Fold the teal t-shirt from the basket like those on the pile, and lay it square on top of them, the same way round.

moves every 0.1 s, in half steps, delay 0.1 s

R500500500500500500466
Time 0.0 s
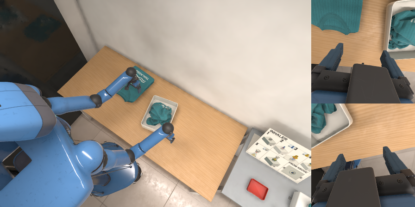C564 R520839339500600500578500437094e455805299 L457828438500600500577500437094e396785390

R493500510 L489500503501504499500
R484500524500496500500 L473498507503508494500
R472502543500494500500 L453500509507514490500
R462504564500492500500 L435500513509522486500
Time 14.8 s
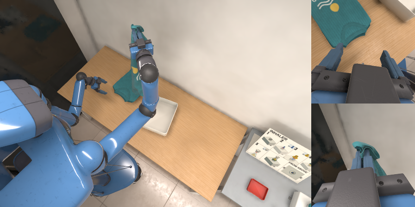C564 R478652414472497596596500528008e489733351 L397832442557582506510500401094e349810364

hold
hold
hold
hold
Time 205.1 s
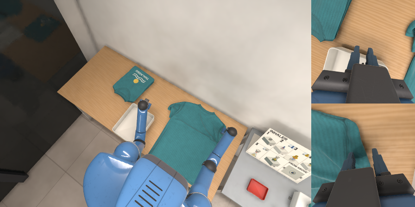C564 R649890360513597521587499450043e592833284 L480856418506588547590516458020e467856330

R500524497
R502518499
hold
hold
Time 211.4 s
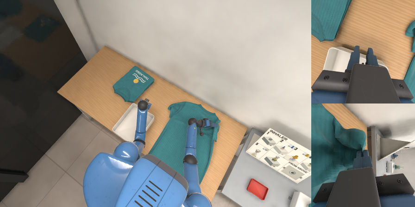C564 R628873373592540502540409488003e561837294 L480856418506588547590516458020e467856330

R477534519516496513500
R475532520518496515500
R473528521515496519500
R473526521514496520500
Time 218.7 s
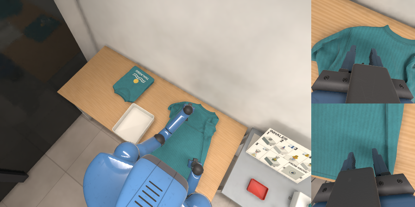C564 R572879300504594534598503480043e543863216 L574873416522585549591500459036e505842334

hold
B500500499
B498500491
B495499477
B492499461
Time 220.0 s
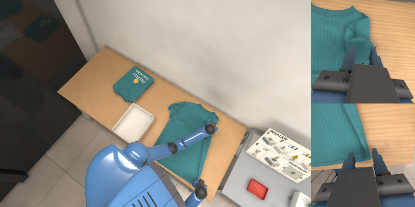C564 R581879262515594530585503447043e525863193 L622872370537585538571500430036e529842317

B498499489
hold
L501500503
hold
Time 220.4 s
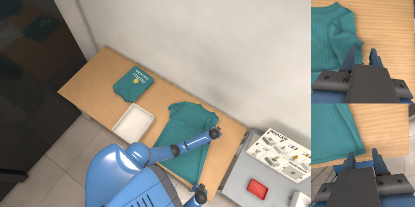C564 R581879257517594529582503443043e522863190 L628872363539585536568500427036e532842314

hold
hold
E503500
E519502
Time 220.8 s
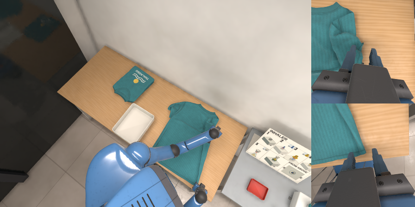C564 R581879257517594529582503443043e522863191 L628873363539585536568500427036e532842314

E543505
E559508
E554507
hold
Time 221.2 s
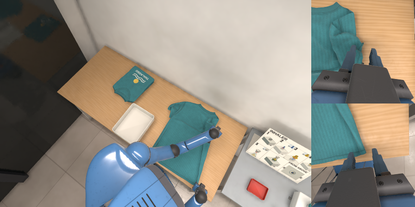C564 R581879257517594529582503443043e522863191 L628873363539585536568500427036e532842314

hold
hold
hold
hold
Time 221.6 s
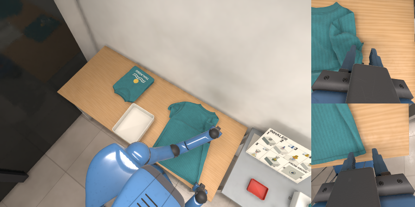C564 R581879257517594529582503443043e522863191 L628873363539585536568500427036e532842314

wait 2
R500508500497498500500 L505514506500498500500
R500516500496496501500 L511530515500496500500
R501528501491492503500 L519546523500492500500
R501536501489490502500 L522556526500488500500
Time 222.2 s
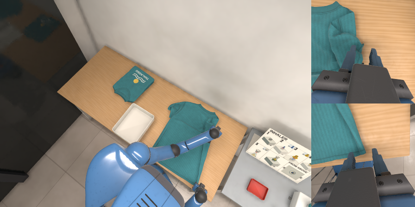C564 R581881257516595528583502445043e522863191 L629876364539585537569500428036e533841315

R501538501489492502500 L522556521500490500500
R500536500491494503500 L518548511500494500500
R500532500496496501500 L514536503500496500500
R499528499 L514526500
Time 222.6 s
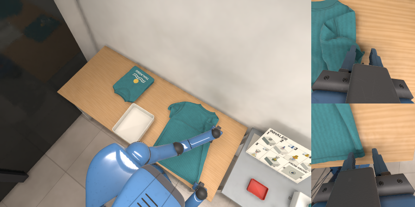C564 R581889257512597521586500450043e523863191 L634888369535585539574500433036e538835317

R500520500 L514520495
R500514500 L513516493
R501508501 L510512493
R500506500 L509506495
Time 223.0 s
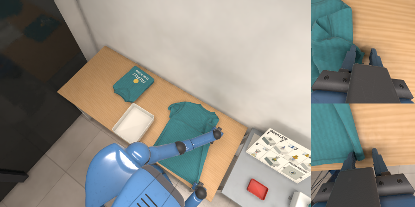C564 R581894257512597521587500450043e522863190 L637893368535585540575500434036e542831317

L504502496
hold
hold
hold
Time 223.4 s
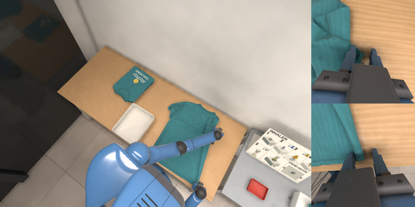C564 R581895257512597521587500450043e522863190 L638894367535585540575500434036e543830317

hold
R493498504500500500460 L499500501500500500464
R487498507500500500460 L497500503
R486500508500500500460 L496500504
R486500508 L496500504
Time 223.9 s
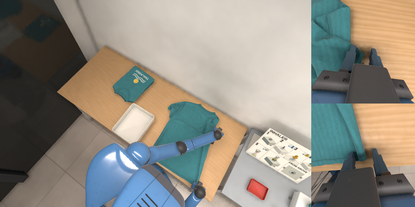C564 R580895258512597521587500450043e522863190 L637894368535585540575500434030e543830318

R491500505500500500460
R494500503
hold
hold
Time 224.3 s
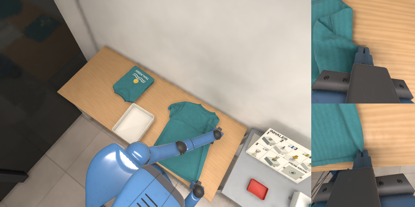C564 R578895259512597521587500450003e522863189 L637894368535585540575500434003e543830318

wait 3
R497500494 L500498500
R496502487 L500496500
R494500481 L499492499
R489496480 L496486498
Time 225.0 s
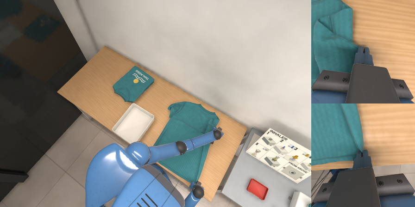C564 R577895258512597521587500450003e521862188 L637894368535585540575500434003e543830318

R486490483503500500500 L492478500
R486484488504500502500 L490466504
R486474500504502502500 L484458507
R483464508506502503500 L480454511
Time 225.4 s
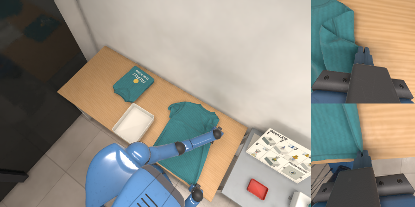C564 R575893254512597523587501450003e518861184 L636889368535585540575500434003e540833317

R481464515508502503500 L477452516
R480466516508502503500 L473454517
R474470519507504504500 L465460521
R468476522505504506500 L458468528499500501500
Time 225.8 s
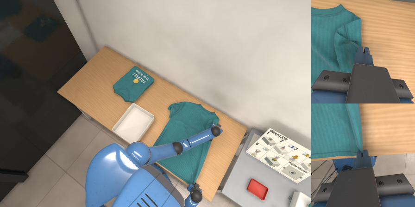C564 R571885257511596528586505449003e519861184 L630878371535585540575500433003e536837318

R465480521505502506500 L452472534
R467484520505502506500 L451478535
R474490516 L459486530500500503500
R481494512503500503500 L471492522
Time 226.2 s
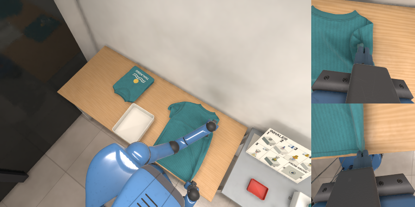C564 R564881262508595531584511447003e521862183 L620872378535585539575500433003e530841321

L484496512
hold
R500500500
hold
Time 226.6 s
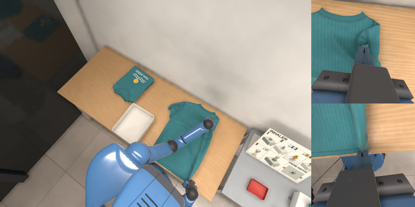C564 R561880263506594532584512447003e522862183 L616871382534586539575500433003e529842322

hold
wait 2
R493498504 L488502508
R486498508 L475504518497498500500
R478500512500500503500 L461508528497496500500
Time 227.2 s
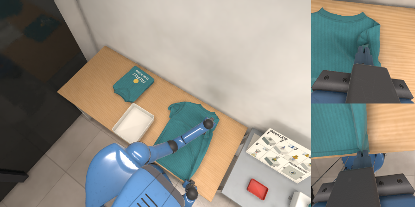C564 R561880264506594532584512447003e522862183 L616871382534586539575501433003e528842322

R473504515 L451510535499496501500
R471508516500500503500 L449514536499498501500
R474510516498500504500 L451514538497498503500
R477512516 L451520535497498503500
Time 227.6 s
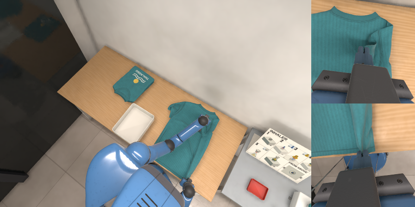C564 R555881267505595532584513447003e525862183 L606874389533586538576500435003e523845324

R478516515500500503500 L452524534497498503500
R480520513499500501500 L454530532497500503500
R480522513496500501500 L455532528497500503500
R483526511494500503500 L457538527497500503500
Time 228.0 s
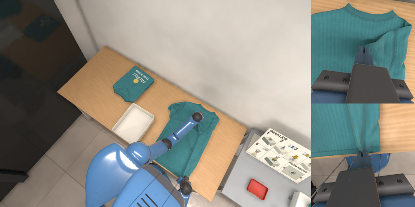C564 R551884270504595531583514447003e527862183 L595879397531588536577500436003e517847327

R487526509494500503500 L459540527497500503500
R490520507496500501500 L468534522497500503500
R491516505497500500500 L478524515
L490514507499500501500
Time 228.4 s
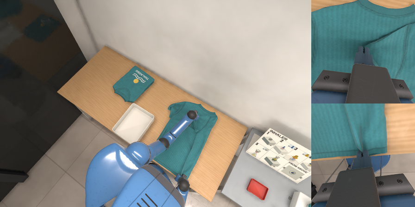C564 R548890273502596527583513446003e528862185 L587887403529590534577499436003e513848328

hold
hold
R500500500
hold
hold
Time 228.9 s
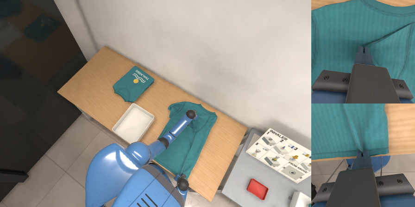C564 R547891273503596526583512446003e529863185 L586889403528590533577499436003e513849329

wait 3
R500500500 L503502497
R499502501 L509506495
R499504501499500501500 L514508492
R499504501 L517508489501498501500
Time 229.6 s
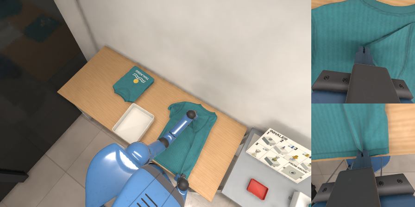C564 R547891273503596526583512446003e529863185 L587890403528590533577499436003e513848329

R499504501 L519508488
R499504501 L522506488
R500504500 L516504491
L512500495
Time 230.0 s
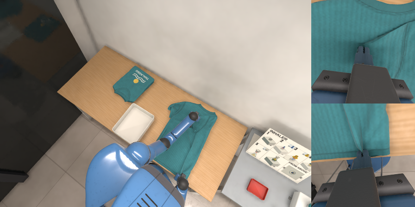C564 R547892274502597526583513446003e529863185 L591891401527590534577500437003e515848328

L506500497
hold
hold
hold
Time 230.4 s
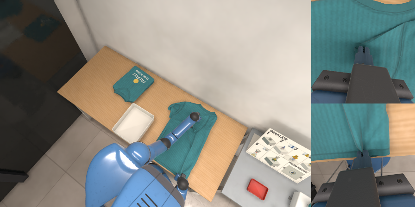C564 R547892273502597526583513446003e529863185 L592892400528590534577500437003e516847328

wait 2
L501484499501502499500
L503464497
L506446495503500497500
L512434489504500496500
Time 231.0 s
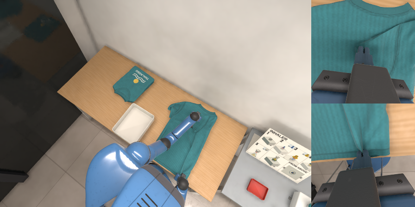C564 R547892273502597526583513446003e529863185 L593886399529589535577500436003e516847328

L519430482504502496500
L526432478
L533436474501502499500
L539440472503502497500
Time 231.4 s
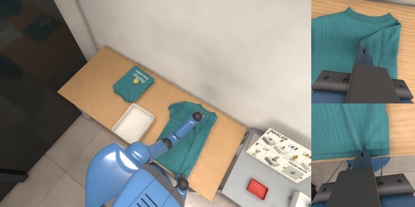C564 R547892273502597526583513446003e529863185 L598871395531588537576500435003e519846327

L545444469503502497500
L548448466503504497500
L552452462503506497500
L554460458503506497500
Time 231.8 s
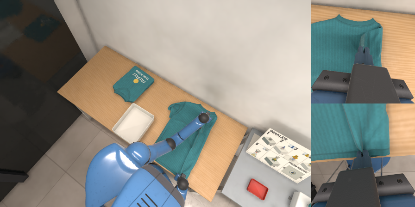C564 R547892273502597526583513446003e529863185 L608859388534586538575500433003e526842326

L557472458503506497500
L559484461503506497500
L561494460501506499500
L562498458501506499500
